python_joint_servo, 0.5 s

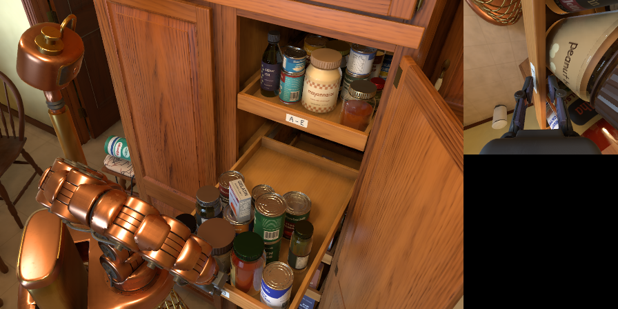R joints 49 -2 18 26 -13 27 2, 287 -245 1201, 31 22 -93, 66 66 37, 28. Torso joints 644. Camera 197 -753 2085, 17 73 -66, 97 -24 0
arm.servo_j([0.854, -0.039, 0.309, 0.456, -0.235, 0.465, 0.038])
arm.gripper.move(0.028)
torso.move(0.644)

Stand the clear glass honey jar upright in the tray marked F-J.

arm.servo_j([0.836, -0.038, 0.318, 0.374, -0.172, 0.564, 0.097])
